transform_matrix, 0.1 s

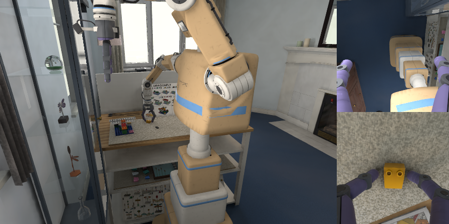R 179 -625 29, 0 0 -100, 84 -54 0, 44, tips 0 -31 146, 0 30 146. L 397 182 545, 4 0 -100, 0 -100 0, 126, tips 0 75 146, 0 -74 147. Base. Camera 358 802 641, -22 -91 -35, -97 24 -1
right matrix: 0.542 0.840 -0.004 0.179 0.840 -0.542 0.003 -0.625 0.000 -0.005 -1.000 0.029; gripper: 0.044; thumb: 0.000 -0.031 0.146; index: 0.000 0.030 0.146
left matrix: 0.999 0.000 0.044 0.397 0.000 -1.000 0.000 0.182 0.044 0.000 -0.999 0.545; gripper: 0.126; thumb: 0.000 0.075 0.146; index: 0.000 -0.074 0.147
base: 0.000 0.000 0.000

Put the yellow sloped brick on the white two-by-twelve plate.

right matrix: 0.542 0.841 -0.004 0.179 0.841 -0.542 0.002 -0.625 0.000 -0.004 -1.000 0.029; gripper: 0.023; thumb: 0.000 -0.019 0.146; index: 0.000 0.019 0.147
left matrix: 0.999 0.000 0.043 0.397 0.000 -1.000 0.001 0.182 0.043 -0.001 -0.999 0.545
